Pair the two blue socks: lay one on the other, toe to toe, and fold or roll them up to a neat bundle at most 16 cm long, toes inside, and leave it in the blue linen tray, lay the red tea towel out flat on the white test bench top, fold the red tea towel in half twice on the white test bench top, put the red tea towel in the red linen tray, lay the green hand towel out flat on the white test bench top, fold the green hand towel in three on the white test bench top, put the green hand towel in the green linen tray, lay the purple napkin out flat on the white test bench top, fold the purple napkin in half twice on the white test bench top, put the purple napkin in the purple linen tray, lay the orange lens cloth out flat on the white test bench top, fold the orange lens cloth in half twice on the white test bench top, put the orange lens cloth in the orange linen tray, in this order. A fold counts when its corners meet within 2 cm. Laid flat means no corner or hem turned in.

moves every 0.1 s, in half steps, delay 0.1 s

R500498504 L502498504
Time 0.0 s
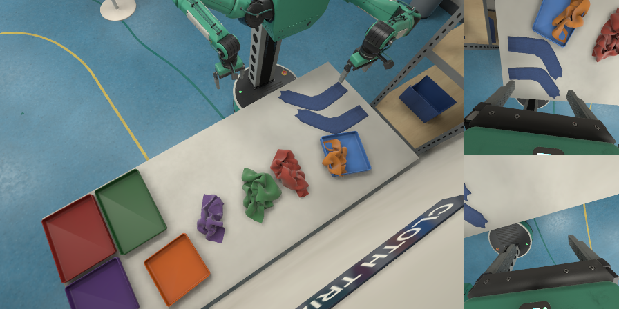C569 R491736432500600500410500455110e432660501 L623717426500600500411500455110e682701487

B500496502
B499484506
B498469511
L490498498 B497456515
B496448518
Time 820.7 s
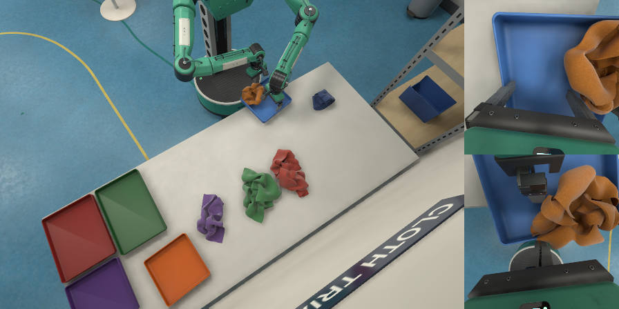C569 R529799476508599488422499437002e438734451 L549802445498600502447497585108e588732528

R502490510e504498500
R502488508e504496500
R500488510e502496500
Re502496500 L518536490
R500486510e502494500
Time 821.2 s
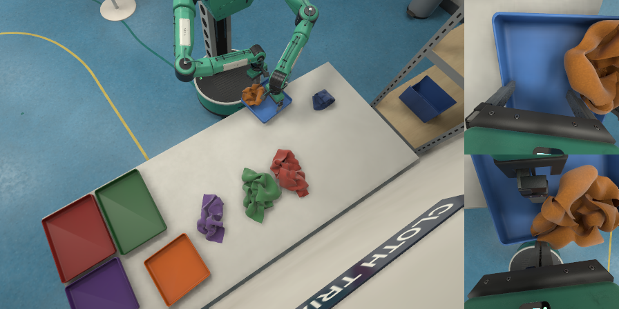C569 R530800476508599489423499437002e439734451 L550802444499600500447500585108e588732528

Re502496498
R498484510e502496498
Re500494498
Re500494500
Re502494500
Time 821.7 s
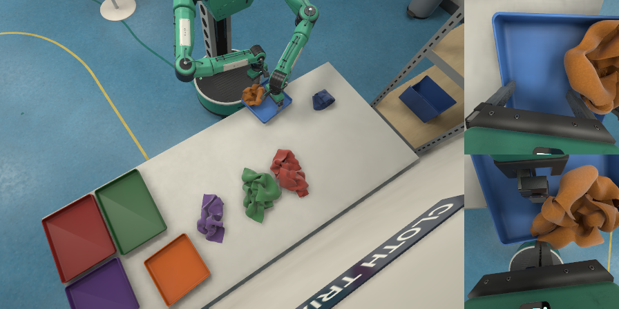C569 R530800475508599489423499437002e439734451 L550802444500600500447500585108e589732528

Re502494500
Re502494500
Re504494498
Re502496498
Re502496498
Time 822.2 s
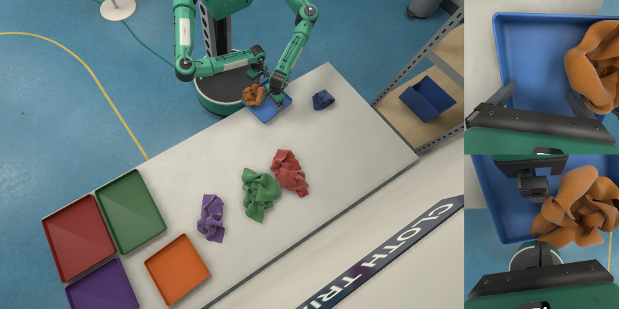C569 R530800475508599489423499437002e439734451 L550802444499600500447500585108e588732528

R498484510e502494500
R500486510e502494500
R500488508e502496500
R500490506e502498500
R502492504e504498500
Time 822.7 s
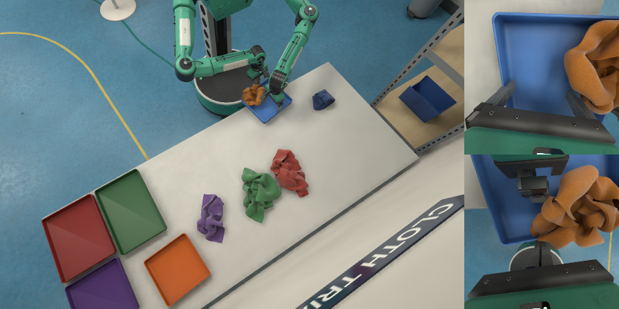C569 R530800475508599489423499437002e439734451 L550802444500600499447501585108e588731528

R502492504e504498500
Re502498500
Re502498500
Re502498500
Re502496500
Re502496500
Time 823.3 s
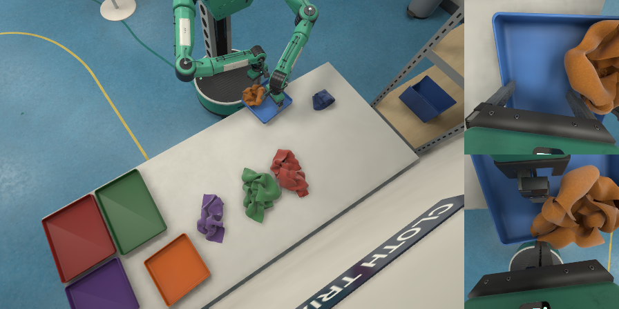C569 R531800475508599490423500437002e439735451 L550802444500600499447501585108e588732528

Re502498500
Re502498500
R500492504e502498500
Re502498500
R502492502e502496498 L516534492
R504492500e504496500 L518534490
R504492498e504498500 L518534488
R504494496e504496500 L518534486
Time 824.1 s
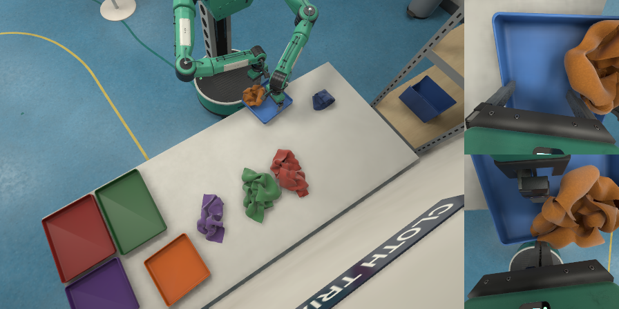C569 R531800474508599489423500436002e440734451 L551802443500600499447501585108e588731528

R502492498e504496500 L516532488
R504494496e504498500 L516532486
R502494498e504498500 L514532490
R502494500e504498500 L514532490
Re502498500
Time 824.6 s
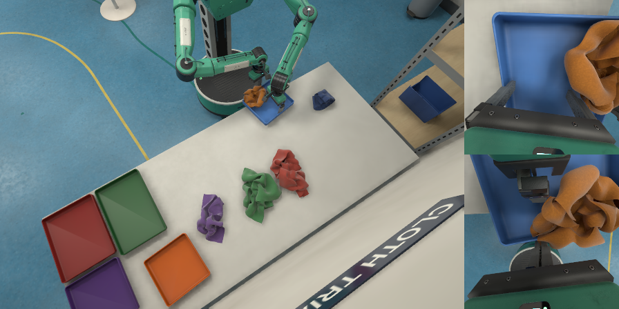C569 R532800473508599490423500436002e440734451 L552802442500600499447501585108e586732527

R500494502e502498500
Re502498500
Re502498500
Re502498500
Re502498500
R500494502e502498500
Re502498500 L512532492
R502494498e502498500 L514532490
R504494496e504498500 L516532488
R504494496e504498500 L516532486
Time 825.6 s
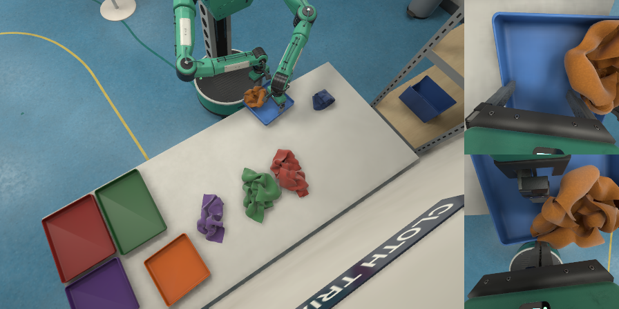C569 R533800472508599490423500436002e441734451 L552802441500600499447501585108e586732526

R504494498e504498500 L516532488
R504496496e504498500 L516532486
R502496498e504498500 L514532488
R500494500e502500500 L512534492
Re502500500
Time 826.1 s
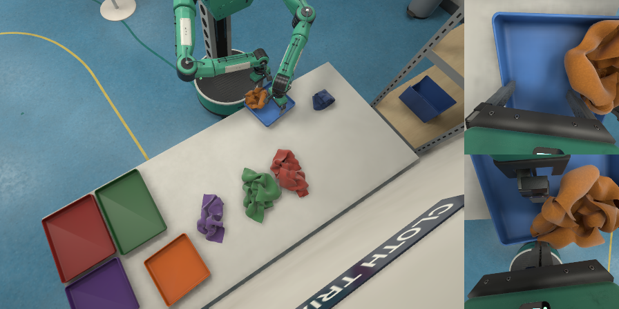C569 R534800470508599489423500436002e441734451 L553802439500600499447501585108e584732526

Re502498500
Re502498500
Re502498500
Re502498500
Re502498500
Re502498500
Re502498500 L512532492
R502496500e504498500 L514532490
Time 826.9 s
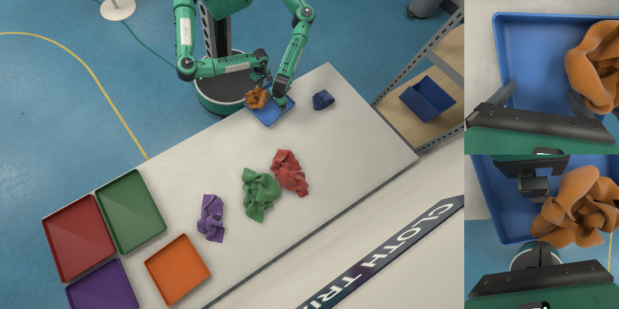C569 R534800470508599490423500436002e441734451 L554802439500600499447501585108e584732526

R504496498e504498500 L516532488
R504494496e504500500 L516532486
R504496496e504500500 L516532484
R502494498e504498500 L514532488
R502496500e504498500 L514532488
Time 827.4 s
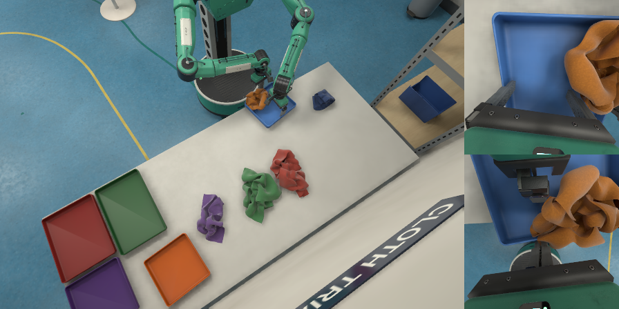C569 R535800468508599489423500436002e442734451 L555802437500600499447501585108e582732525

Re504498500
Re502498500
Re502500500
Re502500500
Re502500500
Re502498500
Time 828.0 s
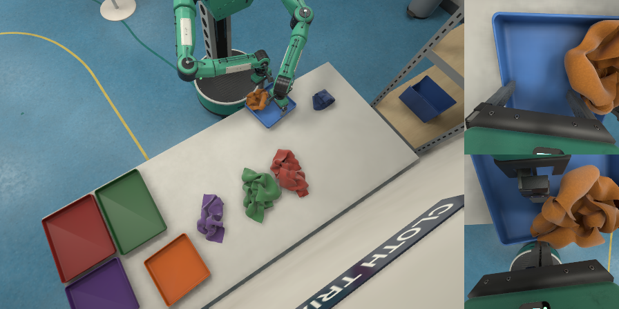C569 R535800468508599489423500436002e442734451 L555802437500600499447501585108e582732525

R500496502e502498500
Re502498500 L514532490
R502494498e504500502 L514532488
R504494496e504500500 L516532486
R504496496e506498500 L516532486
R502494498e504498500
R502494500e504498500 L514532490
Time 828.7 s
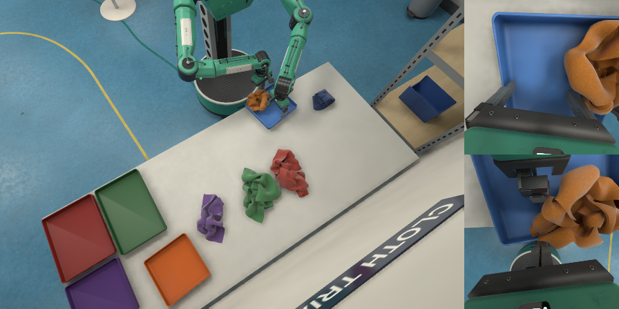C569 R536800467508599490423500436002e442734451 L556802435500600499447501585108e580732524

Re504498500
Re502498500
Re502498500
Re502498500
Re502498500
Re502500500
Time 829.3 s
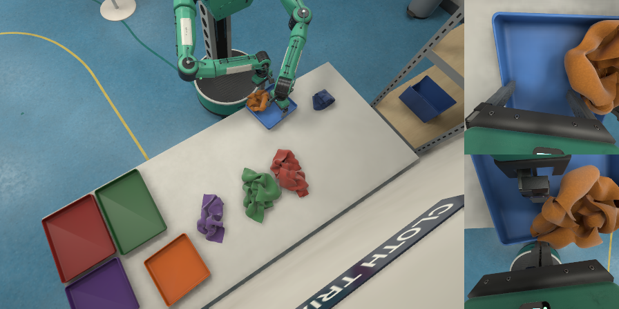C569 R536800466508599490423500436002e443734451 L556802435500600499447501585108e580731524

Re502500500
Re502498500
R500494500e502498500 L514532492
R502494498e504498500 L514532488
R504494496e506498500 L516532486
R506496496e506498500 L518532486
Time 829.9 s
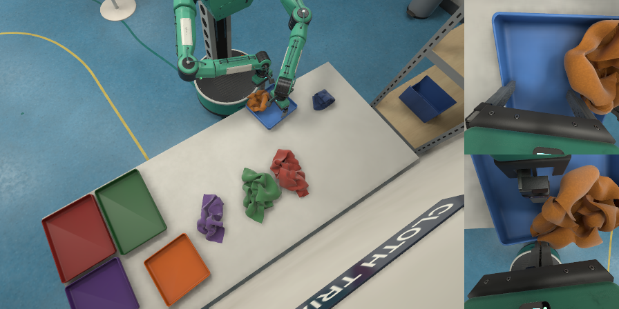C569 R537800466508599490423500436002e443734451 L556802435500600499447501585108e579732523

R504496496e504498500 L518532488
Re502498500 L516532488
Re502498500 L516532490
Re502498500
Re502498500
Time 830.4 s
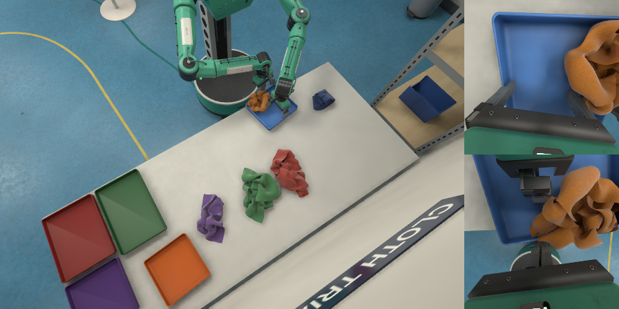C569 R537800465508599490423500436002e443734451 L556802434500600499448500585108e578732523

Re502498500
Re502498500
Re502500500
Re502500500
Re502498500
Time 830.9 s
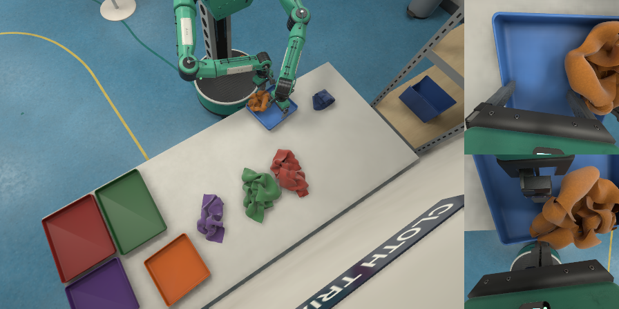C569 R538800465508599490423500436002e443734451 L557802434500600499448500585108e578732523

Re502498500
Re502498500
R500494498e502498500 L516532490
Re502498500
R502494496e504498500 L518532488
R502494494e504498500 L520532486
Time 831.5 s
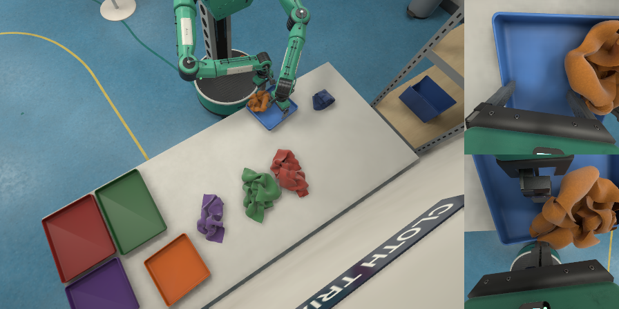C569 R538800465508599490423500436002e443734451 L557802433500600499448500585108e578732523

R502494494e502498500 L520532486
Re502498500 L522532486
Re502496500
Re502496500
Re502496500
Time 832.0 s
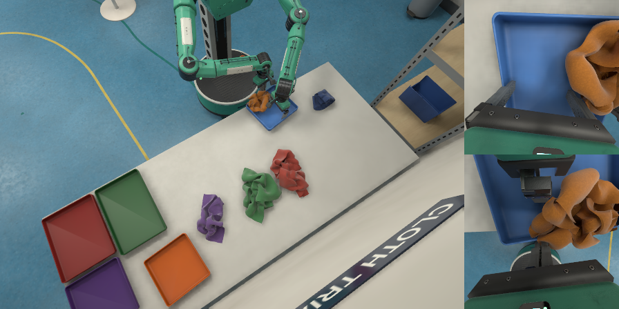C569 R538800465508599490423500436002e444734451 L557802433500600499448500586108e576732523

Re502498500
Re502498500
Re502498500
Re504498498
Re504498498
Re502496498
Re502496498
R502494494e502498500 L522532486
Re502498500 L520532486
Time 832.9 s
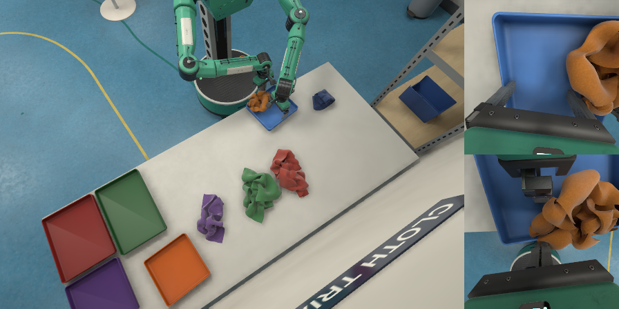C569 R538800464508599490423500436002e444734451 L557802433500600499448501585108e576732522

R498494500e502498500 L516532490
R498494500e502498500 L516532490
R500494500e504496500 L518532488
R500494500e504498500
Re502498500
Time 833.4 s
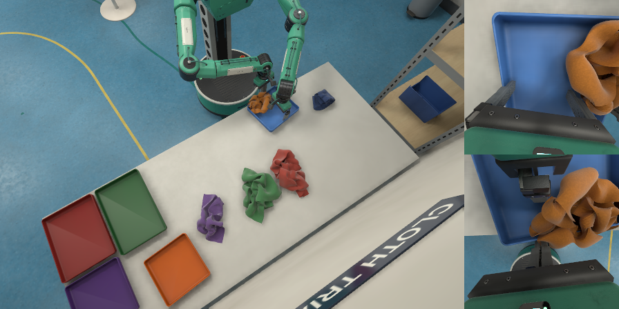C569 R539800463508599490423500436002e444734451 L558802431500600499446501584108e575731522

Re502498500
Re502498500
Re502498500
Re502498500
Re502498500
Re502498500
R500494502e502498500 L516532490
Re504498500
R502494500e504498500 L518532488
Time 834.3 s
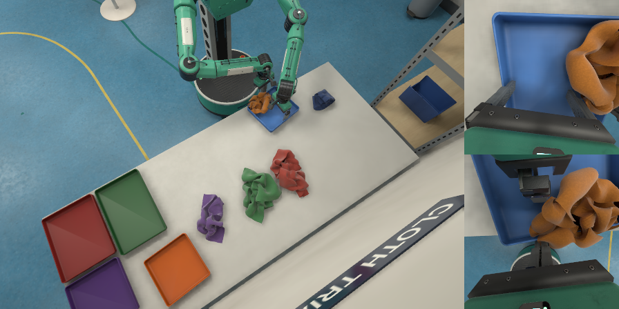C569 R539800462508599490423500436002e444734451 L558802431500600499446500584108e574731522

R502496498e504498500
R502496498e504498500 L518532486
Re504498500
R502496498e504498500
Re502498500
Re502498500
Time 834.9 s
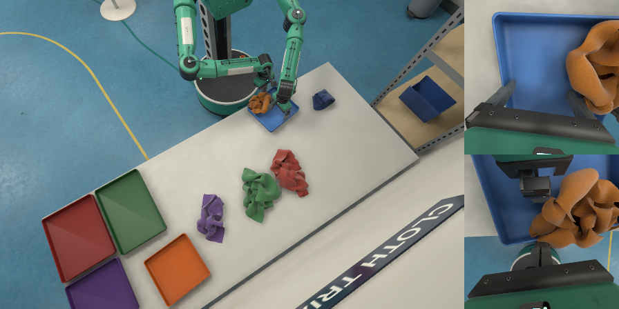C569 R539800462508599490423500436002e444734451 L558802431500600499446500584108e573731521

Re502498500
Re502498500
Re502498500
Re502498500 L520532486
R502494498e502498500 L520532484
Re502498500 L522532482
Re502498498
Re502498500 L516532490
Re502500500 L516532490
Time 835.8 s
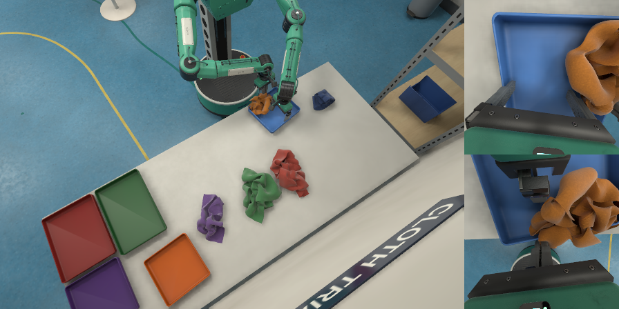C569 R540800461508599489423500436002e445733451 L559802430500600499446501584108e572731521

Re502500500
Re502500500
Re502498500
Re502500500
Re502500500
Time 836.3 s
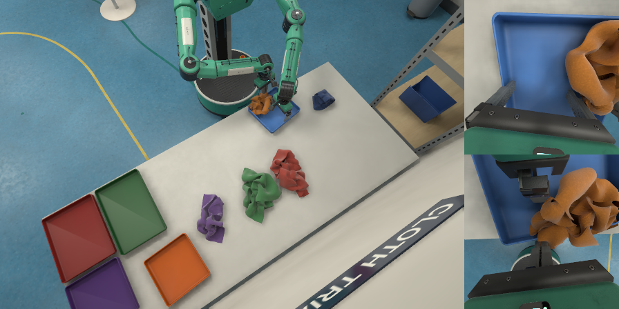C569 R540800461509599489423500437002e445733451 L559802430500600499446501584108e572731521

Re502500500
R498496506e504500500 L516532490
R500496504e504500500 L516532488
R502496502e506498500 L518532486
R502496500e506498502
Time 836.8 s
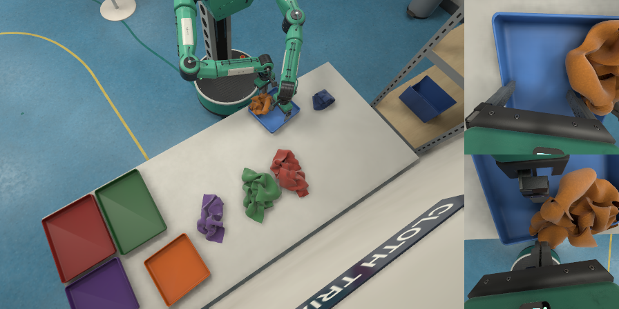C569 R540800461508599489423500437002e445733451 L559802429500600499446501584108e571732521

R502496500e506498502 L516532488
R502496500e504498500
Re504498500 L514532490
Re504498500
Re504500500
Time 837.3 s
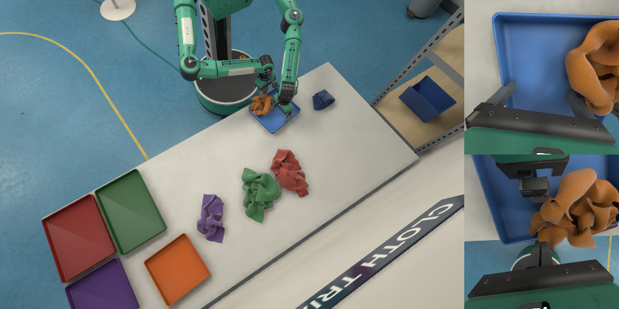C569 R540800460508599490423500436002e445733451 L560802429500600499447501585108e569731520

Re502500500
Re502500500
Re502500500
Re504500500
Re504498500
Re504498500
Re504498500
Re504500500
R502494502e504500500 L514532490
R504494500e504498500 L516532488
R504494498e506498500 L516532486
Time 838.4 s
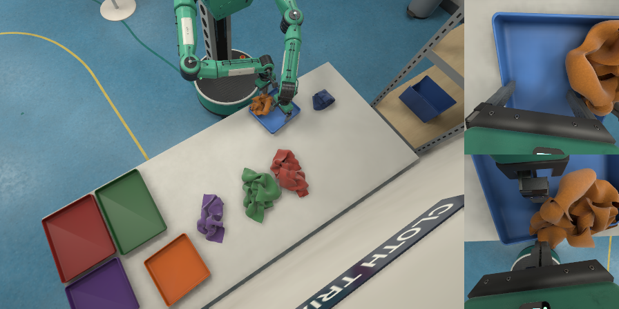C569 R541800460508599490423500436002e446733451 L560802428500600499447501585108e568731520

Re504498500 L516532488
Re502498500
Re504498500
Re504498500
Re504498500
Re504498500
Re504498500
Re504500500
Re504500500
Re504500500
Re504500500
Re504500500
Re504500500 L512534492
Re504500500
Re504500500 L510536494
Re504500500 L510538496
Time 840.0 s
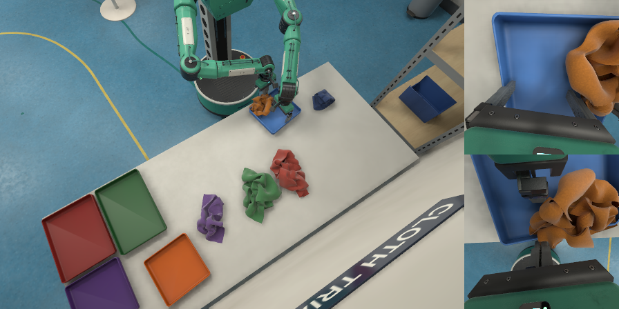C569 R541800459508599490423500437002e446733451 L561802428500600499447501585108e568731520

Re504500500
Re504500500 L508538496
Re504500500
Re504500500
Re504500500
Re504500500
Re504500500
Re504500500
Re504498500
R502492504e504498500
R502488504e504498500
R502486502e504496498
Re502494498
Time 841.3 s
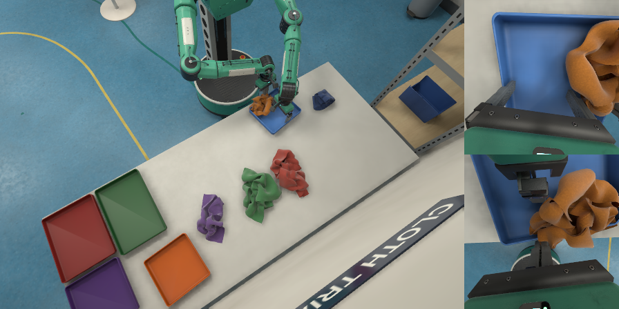C569 R541799459508599490423500437002e446733451 L561802428500600499447501585108e568731520

Re502496500
Re502496500
Re502498500
Re502498500
Re502496500
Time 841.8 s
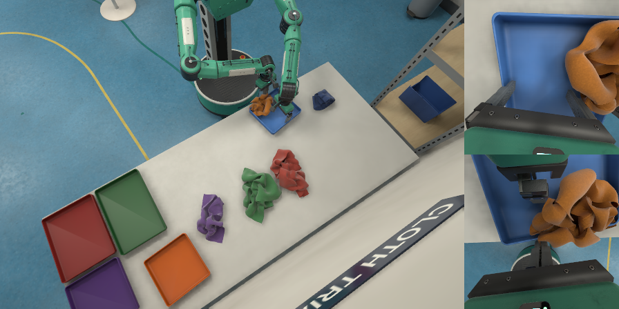C569 R541799459508599490423500436002e446733451 L561802428500600499447500585108e568731520

Re502496500
Re502498500
Re502498498
R502488502e502498498
R502486502e502496500
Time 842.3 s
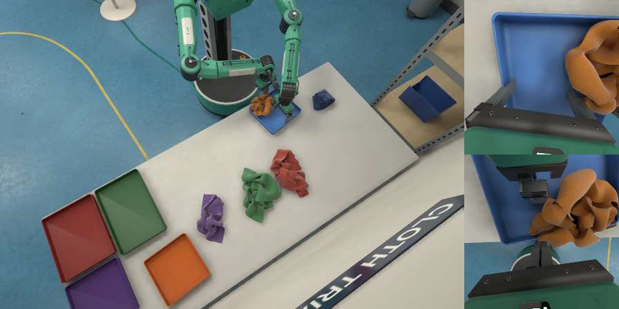C569 R541799459508599490423500436002e446733451 L561802428500600499447500585108e568731520

R502484502e502494500
R502482502e502492500
Re502494498
R502482504e502494498
Re500494498
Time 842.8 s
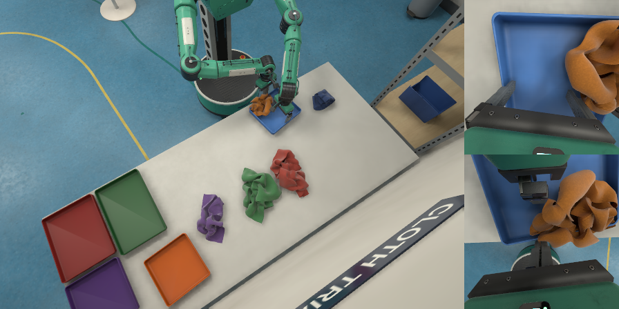C569 R541799459507599490423500436002e446733451 L561802428500600499447500585108e568731520

Re502494500
Re502494500
Re502494500
Re500494498
Re502494498
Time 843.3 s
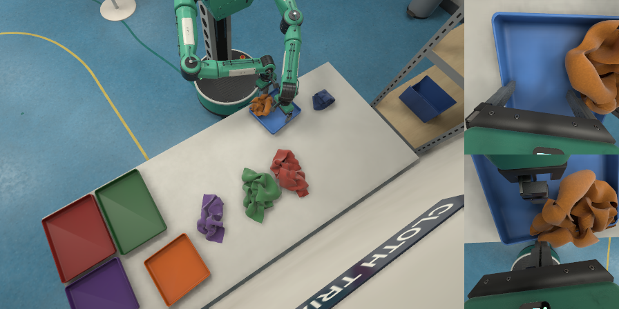C569 R541799459507599490423499437002e446732451 L561802428500600499447500585108e568731520

Re502494498
Re502494500
Re500494500
Re502494500
Re502494498
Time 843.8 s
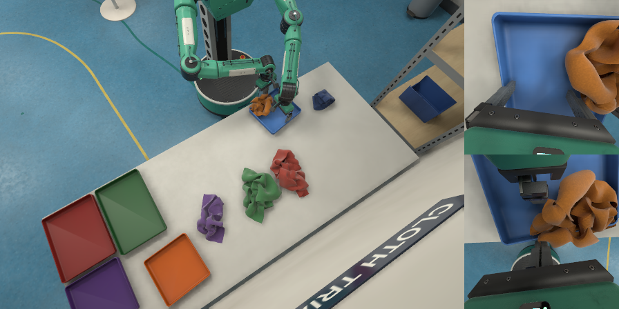C569 R541799459507599490423500437002e446732451 L561802428500600500447500585108e568731520

Re502494498
Re500494498
Re500494500
Re500494500
R502480502e502494498
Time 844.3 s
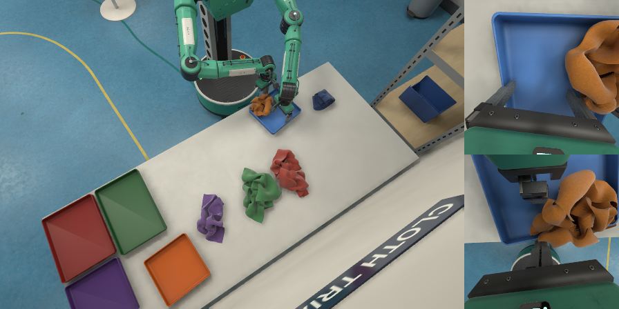C569 R541799459507599490423499437002e446732451 L561802428500600500447500585108e568731520

R502478502e502494498
R502476502e502492498
R504474502e502490498
Re502490498
R504474502e502490500
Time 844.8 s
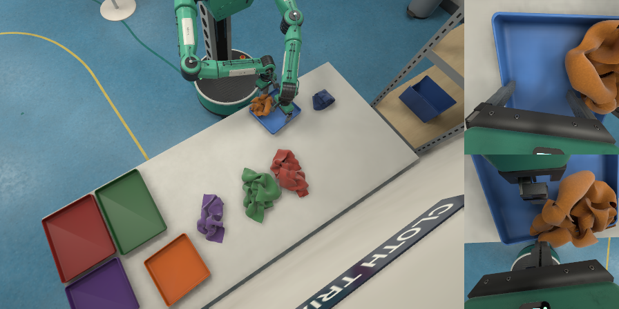C569 R541799459507599491423499436002e446732451 L561802428500600500447500585108e569731520

Re502490500
Re502492498
Re502496498
Re502500500
Re502502502
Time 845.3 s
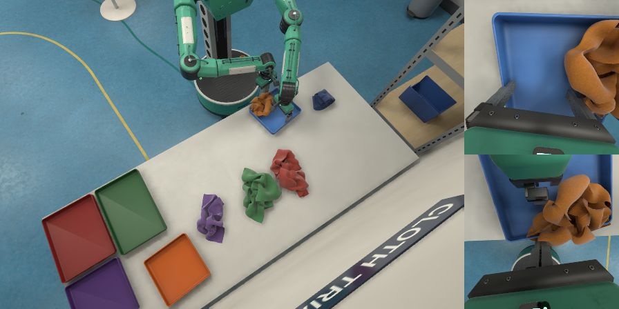C569 R541795459508599490423500436002e446731451 L561802428500600499447501585108e568731520

Re504504502
Re504502500
Re504502500
R502498500e502500500
R502494500e502498500
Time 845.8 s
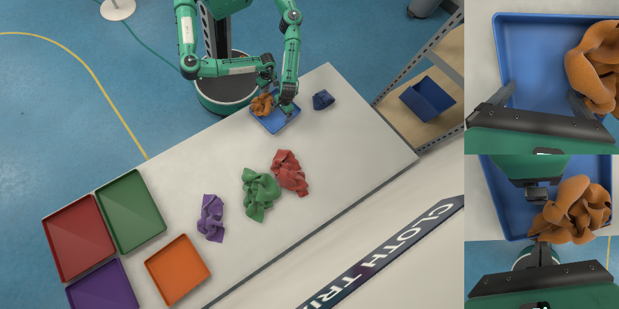C569 R541795459508599490423500436002e446731451 L561802428500600499447501585108e568731520

R502490500e502496500
R502490500e502496500
R502490500e502496500
Re502498500
Re502500500
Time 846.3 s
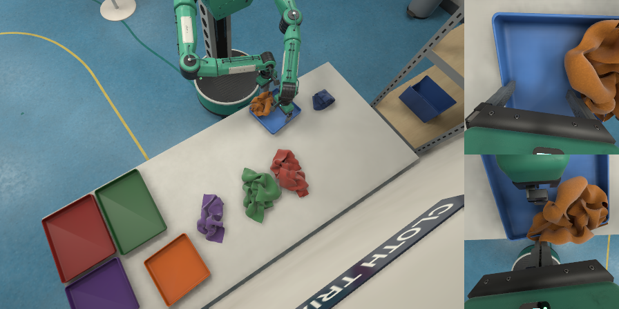C569 R541793459508599490423500436002e446730451 L561802428500600499447501585108e568731520

Re502502500
Re502500500
Re502500500
Re502500500
Re502502500
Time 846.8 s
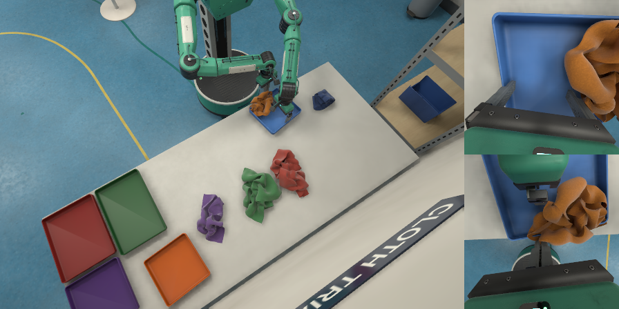C569 R541793459508599490423500436002e446730451 L561802428500600499447501585108e568731520

Re502502500
Re502502500
Re502500500
Re502500500
R502498500e502500500
R502496500e502500500
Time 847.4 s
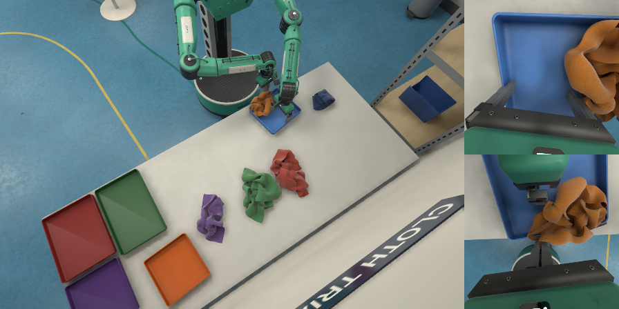C569 R541793459508599490423500436002e446730451 L561802428500600499447501585108e568731520

R502492498e502498500
R502490498e502496500
R502490500e502496500
R502490500e502496500
Re502498500
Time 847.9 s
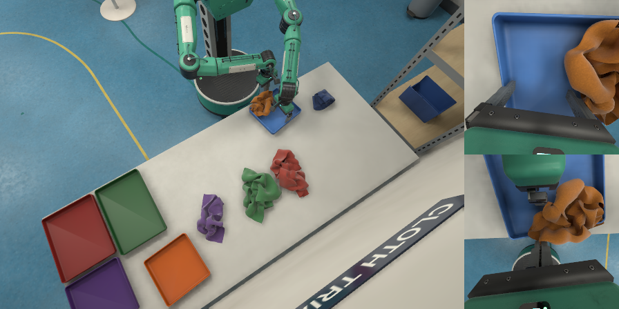C569 R541791459508599490423500436002e446729450 L561802428500600499447501585108e568731520

Re502500500
Re502502500
R502500500e502502500
Re502502500
Re502500500
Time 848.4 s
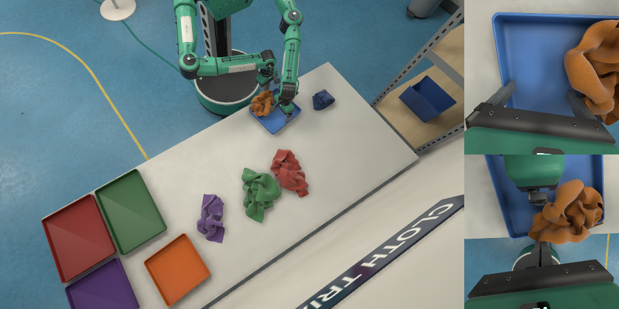C569 R541790459508599490423500436002e446729450 L561802428500600499447501585108e568731520

Re502500502
R502498500e502500502
R502498500e502500500
R502504500e502498498
R502500500e502496498
